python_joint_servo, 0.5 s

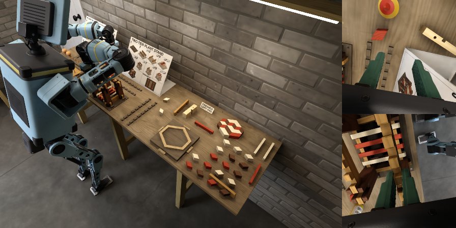R joints 124 19 -94 125 -76 83 15, 300 -31 197, 0 -1 -100, -100 -1 0, 12. L joints 111 21 -93 74 -87 89 -36, 568 112 153, 0 0 -100, 100 0 0, 46. Torso joints 471. Base. Camera -210 -1157 1076, 50 45 -74, 66 -75 0
right.servo_j([2.162, 0.330, -1.634, 2.189, -1.335, 1.450, 0.257])
right.gripper.move(0.012)
left.servo_j([1.938, 0.360, -1.625, 1.297, -1.515, 1.548, -0.636])
left.gripper.move(0.046)
torso.move(0.471)
base.move(0.000, 0.000, 0.000)

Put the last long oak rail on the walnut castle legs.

right.servo_j([2.148, 0.329, -1.649, 2.193, -1.357, 1.441, 0.261])
right.gripper.move(0.000)
left.servo_j([1.938, 0.361, -1.625, 1.298, -1.515, 1.547, -0.635])
